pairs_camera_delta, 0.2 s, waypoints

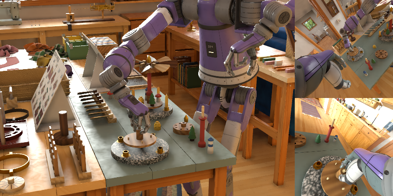R -29 117 1543, 3 93 37, 86 17 -48, 17, tips 15 30 124, 24 62 126, 5 62 125, -10 43 56. L 317 -89 1406, 1 95 32, 100 -3 4, 44, tips 15 -17 124, 23 -76 125, 6 -76 126, -10 -40 66. Base. Camera 701, -2 -95 -32

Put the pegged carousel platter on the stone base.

R: position x=+0 y=+5 z=+2 grip=-15 thumb thumb_x=+3 thumb_y=+21 thumb_z=-7 index index_x=-2 index_y=-13 index_z=-4 middle middle_x=+0 middle_y=-8 middle_z=-3 ring ring_x=+0 ring_y=+0 ring_z=+0 | L: position x=+0 y=+0 z=+0 rotation rx=+0.0 ry=+0.0 rz=+0.1 grip=+1 thumb thumb_x=+0 thumb_y=+0 thumb_z=+0 index index_x=+0 index_y=+0 index_z=+0 ring ring_x=+0 ring_y=+0 ring_z=-1
